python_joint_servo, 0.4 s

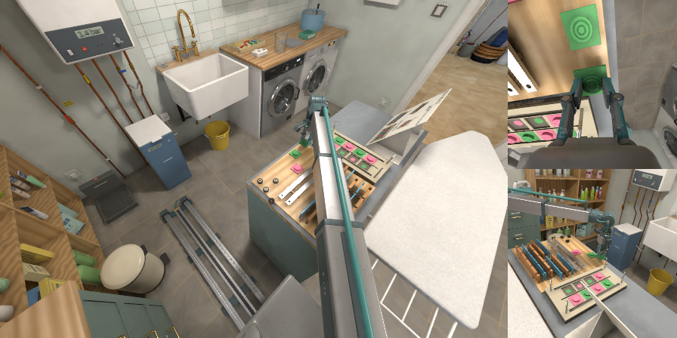R joints -40 91 211 222 0 -91 50, 730 580 907, 0 0 -100, 16 99 0, 32. Torso joints 630. Base. Camera 6 225 1613, 42 45 -79, 73 -68 0
arm.servo_j([-0.706, 1.587, 0.211, 0.222, 0.001, -1.585, 0.867])
arm.gripper.move(0.032)
torso.move(0.630)
base.move(0.000, 0.000, 0.000)

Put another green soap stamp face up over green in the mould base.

arm.servo_j([-0.652, 1.602, 0.202, 0.213, 0.002, -1.592, 0.821])
arm.gripper.move(0.000)
